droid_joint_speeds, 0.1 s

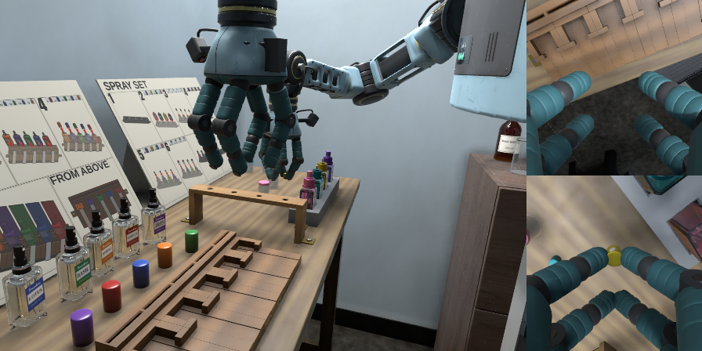R joints 42 50 -54 117 -118 98 107, 410 -196 84, 1 0 -100, -62 78 0, 6, tips 19 -11 130, 19 12 131, -19 6 130, -19 -5 130. L joints 85 56 -79 117 -90 97 -64, 421 196 206, 0 0 -100, -57 -82 0, 32, tips 19 24 131, 19 -24 131, -19 -24 131, -19 24 131. Torso joints 696. Base. Camera 349 613 301, 11 -96 -27, -99 -13 4

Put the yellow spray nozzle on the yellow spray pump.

[-0.24, 0.48, 0.33, 0.30, 0.20, -0.04, 0.95, 1.00, 0.000, 0.000, 0.000, 0.000, 0.000, 0.000, 0.000, 0.000, 0.000, 0.000, 0.000, 0.000, 0.00, 0.00, 0.00, 0.00, 0.00, 0.00, 0.00, 0.71, 0.000, 0.000, 0.000, 0.000, 0.000, 0.000, 0.000, 0.000, 0.000, 0.000, 0.000, 0.000, 0.000, 0.000, 0.000, 0.00]
